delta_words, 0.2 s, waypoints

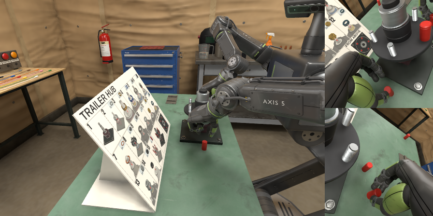R 206 361 781, 2 100 1, -91 1 42, 10, tips 15 34 124, 24 58 125, 6 59 125, -10 40 61, -21 40 55. L 140 346 533, 18 97 18, 69 0 -72, 26, tips 15 -26 124, 24 -67 125, 6 -67 125, -10 -40 66, -21 -39 60. Base. Camera 423, -1 43 90, 100 2 0

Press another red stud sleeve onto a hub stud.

R left 5 up 40 near 17 tipaway 0 close 10t501510497i499495498m500496498r500500498l500500499 L right 0 close 1t500500500i500500500m500500500r500500500l500500500 B500500500
